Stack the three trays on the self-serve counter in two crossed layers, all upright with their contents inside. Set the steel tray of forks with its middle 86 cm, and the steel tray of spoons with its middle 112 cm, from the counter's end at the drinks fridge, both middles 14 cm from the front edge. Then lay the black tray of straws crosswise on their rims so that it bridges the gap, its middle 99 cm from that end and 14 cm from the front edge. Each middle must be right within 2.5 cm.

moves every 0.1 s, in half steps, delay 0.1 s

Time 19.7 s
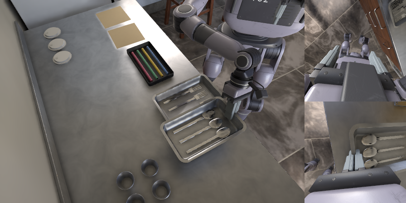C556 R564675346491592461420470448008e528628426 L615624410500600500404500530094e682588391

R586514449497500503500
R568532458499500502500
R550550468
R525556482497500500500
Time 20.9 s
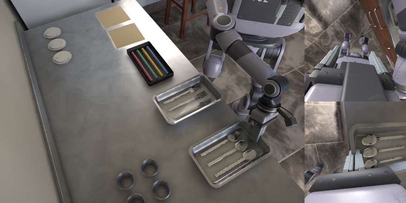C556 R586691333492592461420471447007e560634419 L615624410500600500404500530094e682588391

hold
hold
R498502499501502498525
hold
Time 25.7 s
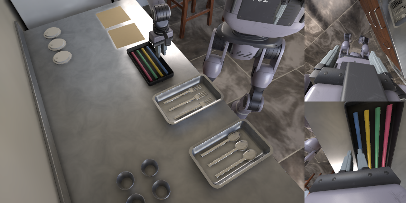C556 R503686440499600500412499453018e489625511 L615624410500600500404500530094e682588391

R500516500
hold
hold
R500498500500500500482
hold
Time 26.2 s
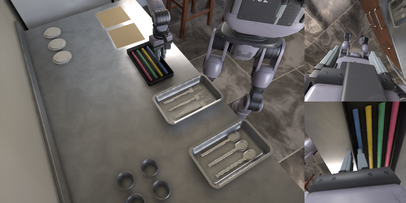C556 R502691441499600500412499453018e489625511 L615624410500600500404500530094e682588391

hold
hold
R500498500
R500484500
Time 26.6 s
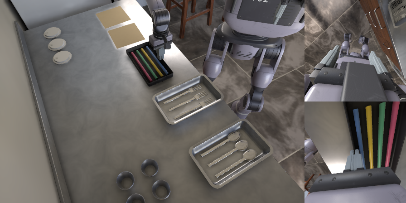C556 R502690441499600500412499453003e489625511 L615624410500600500404500530094e682588391

R500464500
R501444498499500502500
R504434493
R510438482
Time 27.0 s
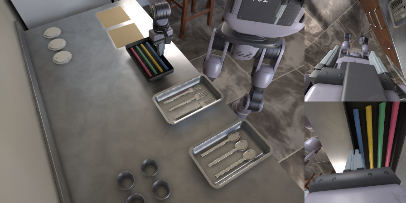C556 R503681440499600499412499453003e489625511 L615624410500600500404500530094e682588391

R515450476
R512472482
hold
R500500500499500502500
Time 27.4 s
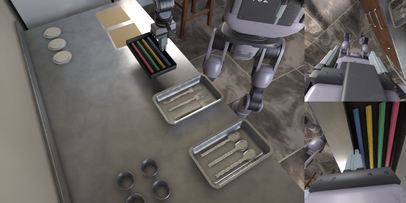C556 R505673436499600500412499453003e488625506 L615624410500600500404500530094e682588391

hold
hold
R516500474
R535498446e491506433
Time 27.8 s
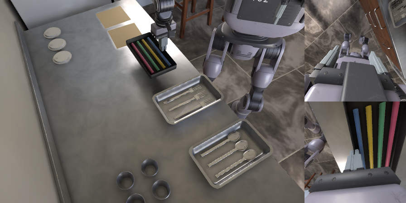C556 R505673436498600499412498453003e488625506 L615624410500600500404500530094e682588391

R548498426e493506408 Le500496500
R553498420e499504398
R556498417e508508393
R556496414
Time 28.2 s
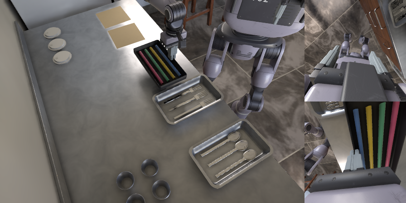C556 R516673420498600500412498453003e487626488 L615624410500600500404500530094e682588391

R557498412
R557498412
R556498414
R556496414
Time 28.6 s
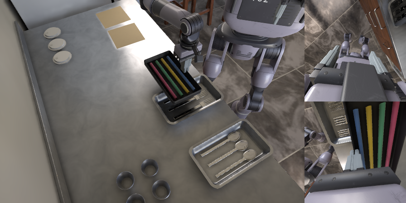C556 R528673401498600500412498453003e492628465 L615624410500600500404500530094e682588391

R556498414498498499500
R557498412
R557498415
R557498415497500500500
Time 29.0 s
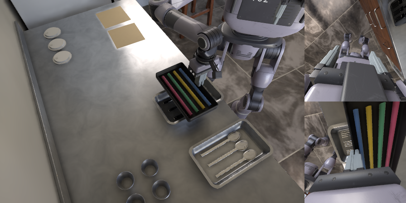C556 R541672382499600500412499452003e503628446 L615624410500600500404500530094e682588391

R554500415
R553502417
R547506424
R539514437498500499500
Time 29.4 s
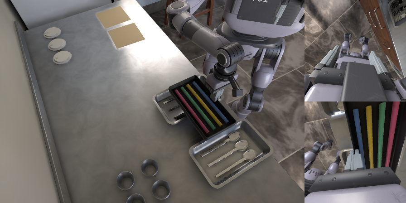C556 R553673364498600500412499452003e520627431 L615624410500600500404500530094e682588391

R528524453500500497500
R519532471
R507532485500500497500
R501524496
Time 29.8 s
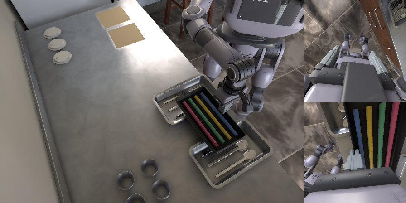C556 R559678356500600500412500452003e534627424 L615624410500600500404500530094e682588391

R498514499
hold
hold
hold
R500502500501500498515
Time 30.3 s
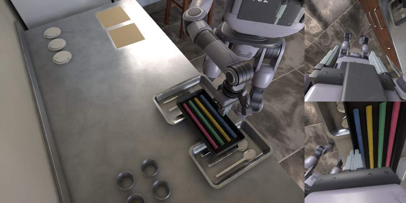C556 R559680355500600500412500452003e535629423 L615624410500600500404500530094e682588391

R500502500501500498513
hold
hold
hold
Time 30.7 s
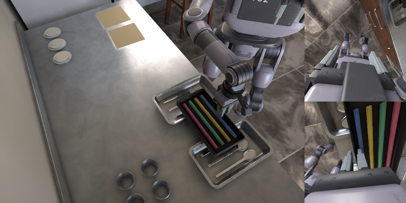C556 R559681355501600500412501452018e535629423 L615624410500600500404500530094e682588391

hold
R500490500
R500468500
R502442501498500499540
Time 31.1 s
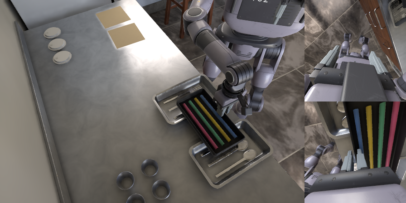C556 R558679355501600501412501452016e535629423 L615624410500600500404500530094e682588391

R506424505500500500540
R520422511499500502540
R542430522500500500540
R553448530500500500540
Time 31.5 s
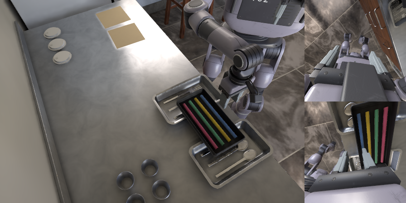C556 R562663357501600500412500452055e535621423 L615624410500600500404500530094e682588391

R554464532500500500539
R551478529
R545486524
R531492515
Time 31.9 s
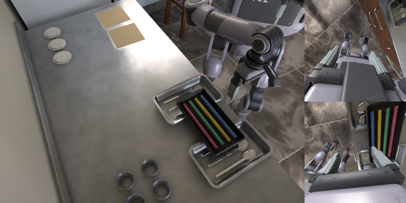C556 R573656364501600500412501452094e535618423 L615624410500600500404500530094e682588391

R515498507
R503500503
hold
hold
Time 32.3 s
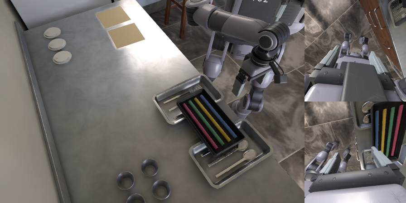C556 R576656365501600500412501452094e536618423 L615624410500600500404500530094e682588391

hold
hold
hold
hold
